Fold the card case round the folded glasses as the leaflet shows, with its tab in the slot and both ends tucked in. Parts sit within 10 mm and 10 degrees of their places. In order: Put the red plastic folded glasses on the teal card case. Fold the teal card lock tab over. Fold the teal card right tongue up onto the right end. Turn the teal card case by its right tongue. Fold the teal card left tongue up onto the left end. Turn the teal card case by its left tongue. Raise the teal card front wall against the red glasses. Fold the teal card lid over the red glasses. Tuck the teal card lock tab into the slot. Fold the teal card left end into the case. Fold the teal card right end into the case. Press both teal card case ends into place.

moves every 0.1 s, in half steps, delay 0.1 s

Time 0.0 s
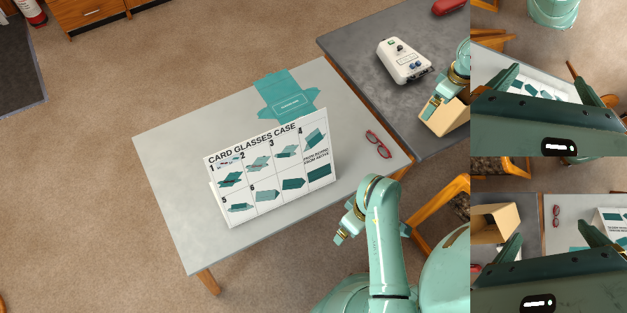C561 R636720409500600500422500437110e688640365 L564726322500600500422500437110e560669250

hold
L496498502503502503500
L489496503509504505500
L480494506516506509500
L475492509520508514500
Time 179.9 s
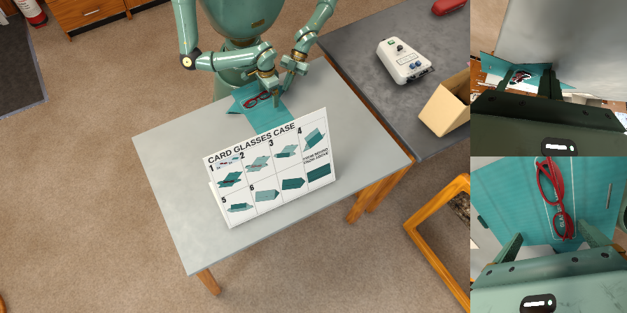C561 R517794480508598484456518588110e443754500 L535796491463574443584500445000e587755586

R500500500
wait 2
R501500499
R503500494
R504500493
R504500493
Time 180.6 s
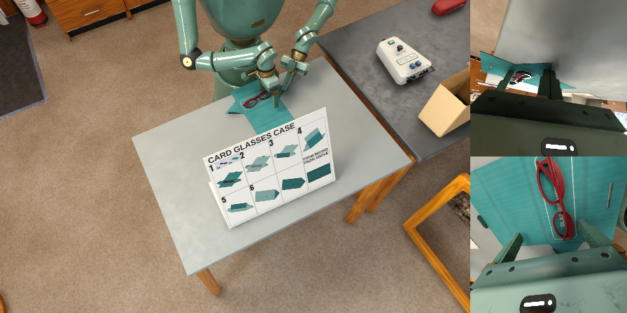C561 R518794479508598484456518588110e444754499 L535796491463574443584500445000e587755586

R503500494500498500500
R503498494
R501500496
R501500496
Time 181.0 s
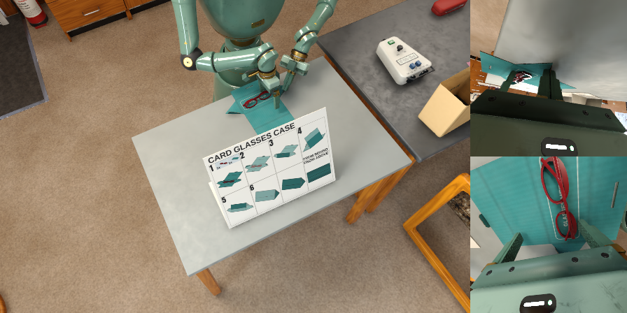C561 R518794478508598484455518588110e444753499 L535796491463574443584500445000e587755586

R501500496
R501500496
R501500496
hold
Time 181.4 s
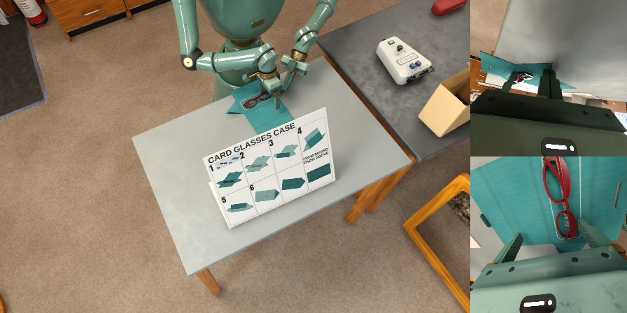C561 R519794477508598484455518588110e444753498 L535796491463574443584500445000e587755586

hold
hold
R497500503501500501500
R494500506503500503500
R488498510504500501500
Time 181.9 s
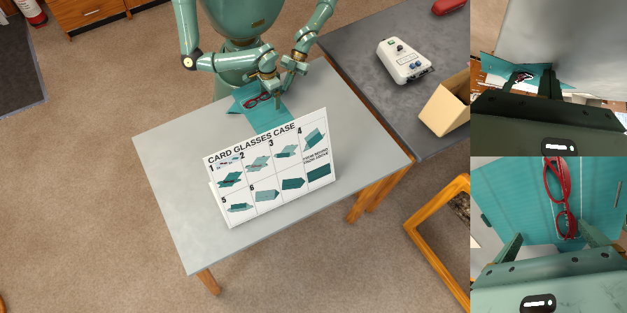C561 R518794478507599485455517588110e444753499 L535796491463574443584500445000e587755586

R481498512506500503500
R466502509510500504500
R455504507513500507500
R448504503513500507500
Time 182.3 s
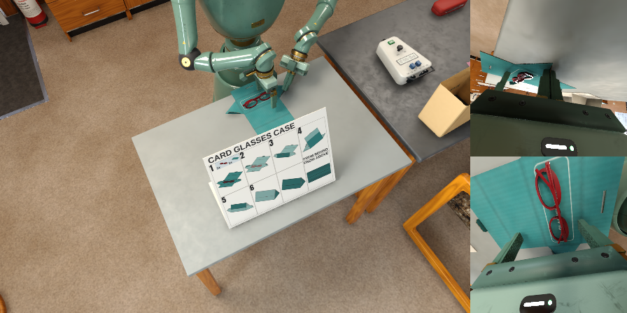C561 R513794480505599490455511588110e439753499 L535796491463574443584500445000e587755586

R448502503513500507500
R448502503514500508500
R448504503514500508500
R460504504510500504500
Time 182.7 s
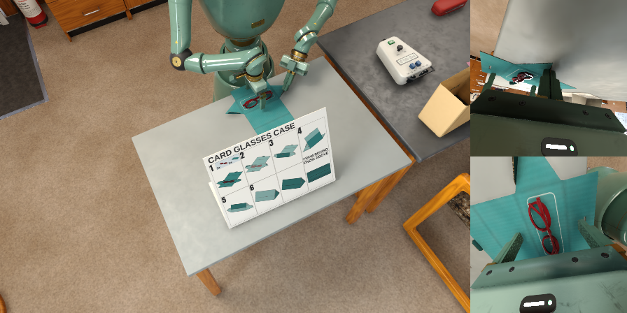C561 R501794481500600500454500589110e431751498 L535796491463574443584500445000e587755586

R473504508506500503500
R485506510
R492506509
R496504504501500501500
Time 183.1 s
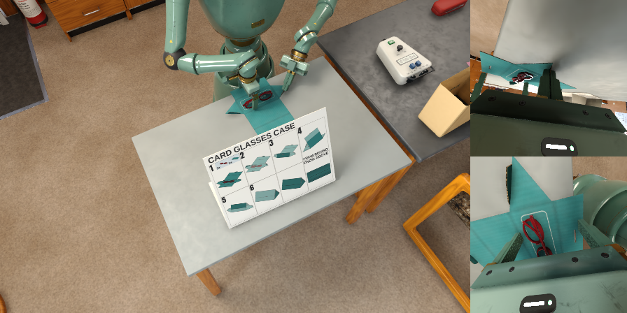C561 R496795483498600504454496589110e427751498 L535796491463574443584500445000e587755586

R497502503
R497500503
R499500504
R499500504
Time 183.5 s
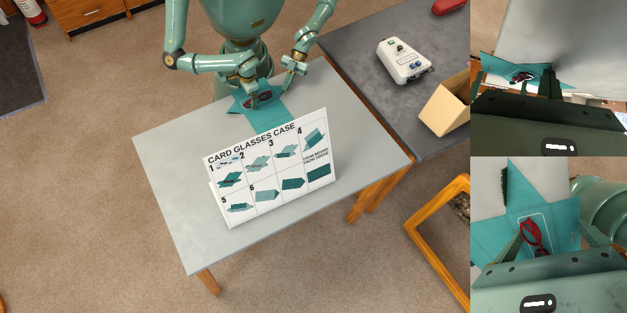C561 R495796484498600504454495589110e427751499 L535796491463574443584500445000e587755586

hold
R497500503
R497500503
hold
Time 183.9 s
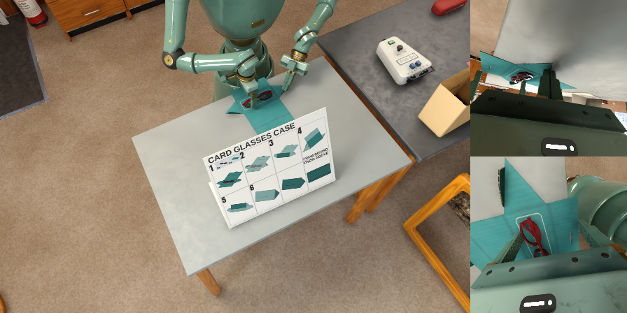C561 R495796484498600504454495589110e426751499 L535796491463574443584500445000e587755586

R499500501
hold
hold
hold
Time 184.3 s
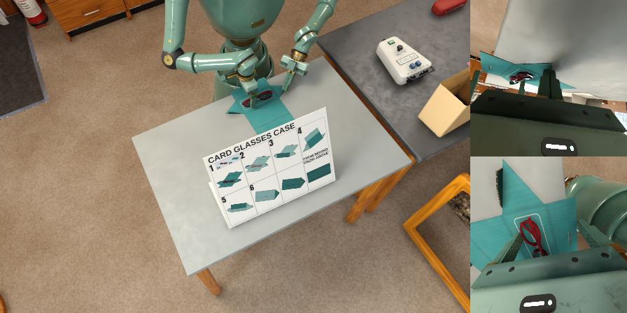C561 R494796485498600504454495589110e426751499 L535796491463574443584500445000e587755586

R500498497
R500494497
R501490496
R503490497e506502500
R509488503494502497500
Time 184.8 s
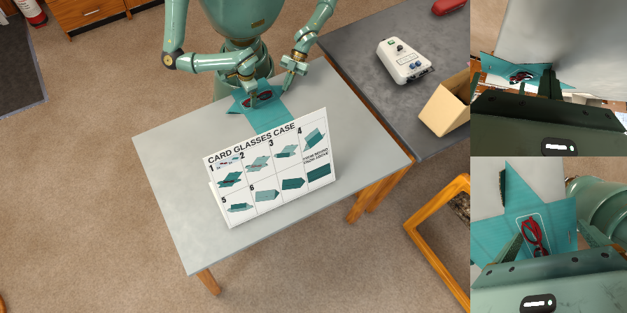C561 R495794484498600504455495589110e427750498 L535796491463574443584500445000e587755586

R514488508487502493500
R519490515481500491500
R523492522477498489500
R526494525477500489500
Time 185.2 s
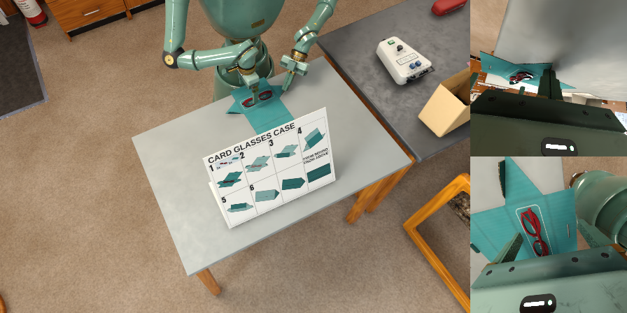C561 R499791488504600491455510589110e427753502 L535796491463574443584500445000e587755586

R527496523480500489500
R532498525480500489500
R535498525480500489500
R533498523483500492500
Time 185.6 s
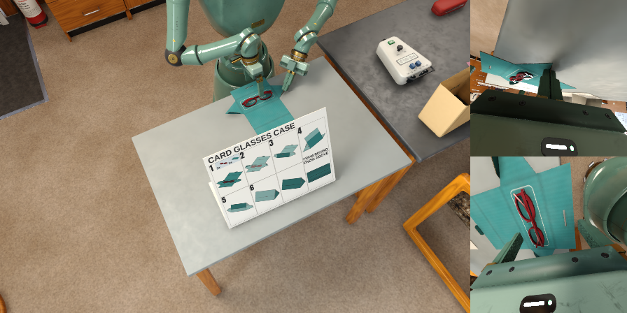C561 R506791494513596474457529585110e429755508 L535796490463574443584500445000e587755586

R529500519486500492500
R517506508490500493500
R506512500494500497500
R501514496
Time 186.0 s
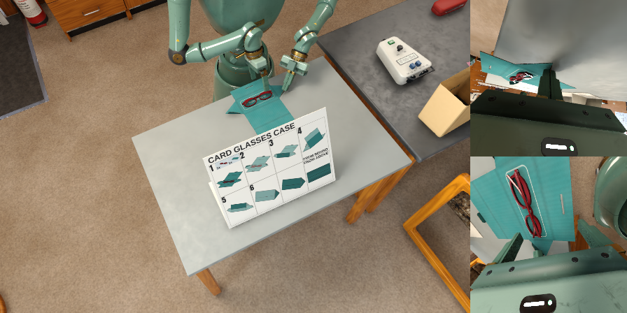C561 R509792495516593467458536583110e430756509 L535796490463574443584500445000e587755586

R503512494499500499500
R501510496497498497500
R500508497
hold
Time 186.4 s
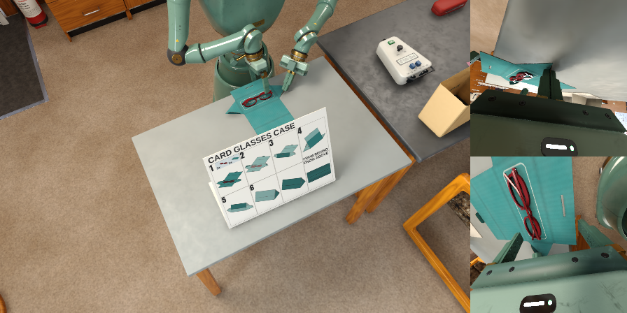C561 R510794495517593466458538582110e429756508 L534796490463574443584500445000e587755586

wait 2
R501500499
R501500496
R504500493
R503500491
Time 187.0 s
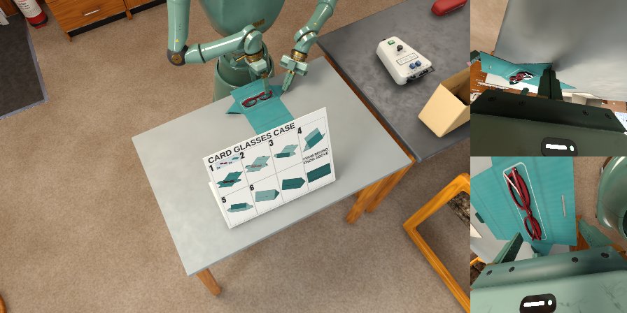C561 R510794494517593466458538582110e430756508 L534796490463574443584500445000e587755586

R503496494
R503492497
R503490497
R503492497
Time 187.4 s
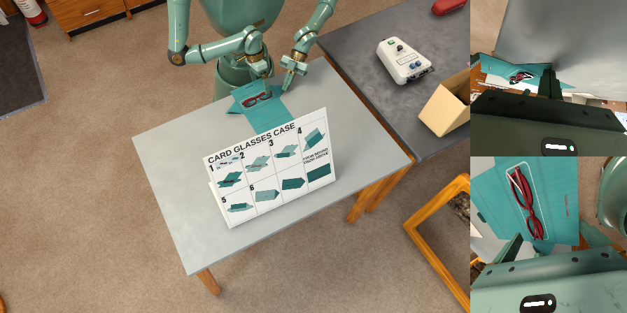C561 R510793493517593467458538582110e430756508 L535795490463574443584500445000e587755586

R503492497
R501490496
R501488496
R501488493
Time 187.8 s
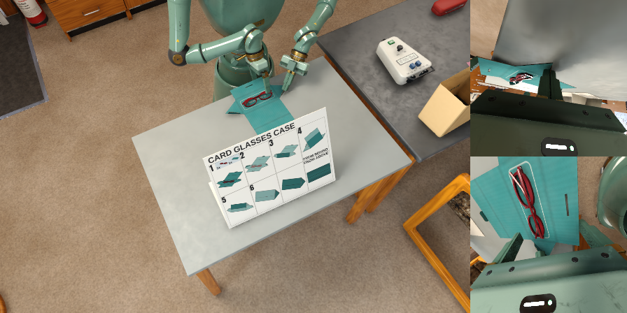C561 R511791493517593467458537582110e431756508 L535795490463574443584500446000e587755586

R501490493
R503490491
R504490493
R505490491
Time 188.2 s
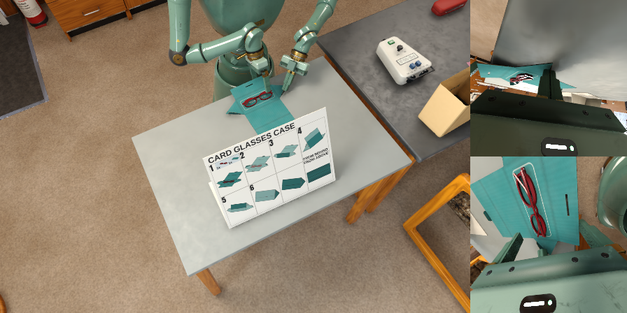C561 R511789492517593467458537583110e432756508 L535795490464574443584500446000e587755586

R505490491
R507490490499502499500
R505490491
R504492490
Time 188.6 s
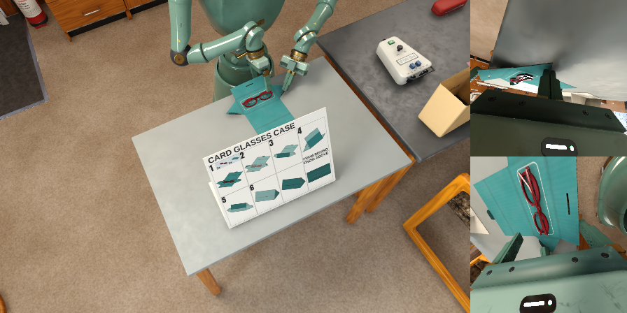C561 R511787491517593467458537583110e433756508 L535795490464574443584500446000e587755587

R504492490
R505492489
R505494491
R503496494
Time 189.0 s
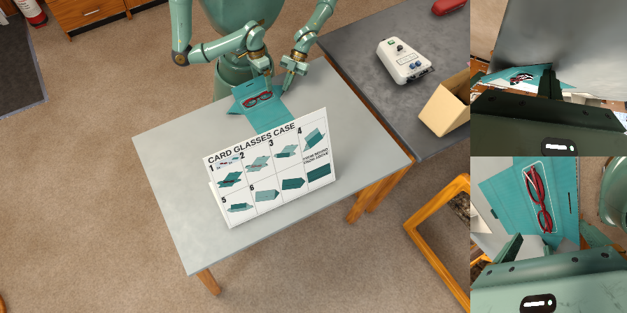C561 R512785490517593467458537583110e434756507 L535795490464574443584500446000e587755587

hold
hold
hold
R500502497501500501500
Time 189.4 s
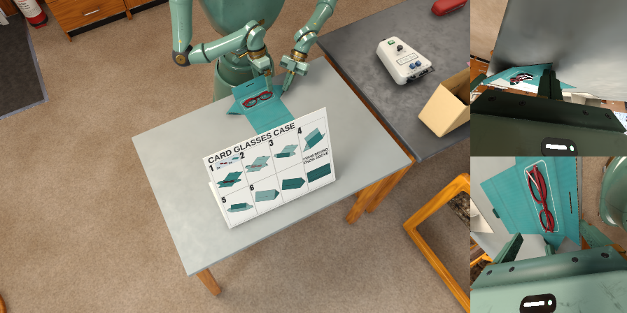C561 R512785490517593467458538583110e435756507 L535795490464574443584500446000e587755587

R500502497506500503500
R501504496507500504500
R503506494510500507500
R504506496511500505500
